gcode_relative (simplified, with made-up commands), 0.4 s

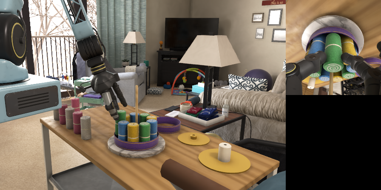R 494 -6 143, 22 -27 -94, 77 63 0, 29, tips 0 -26 176, 30 95 177, 0 26 178, -30 103 173. Camera -226 -736 473, 75 61 -24, 64 -77 1

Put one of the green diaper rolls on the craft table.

G91 G1 X-1.7 Y1.3 Z42.6 A0.0 B0.0 C0.0 S13.8
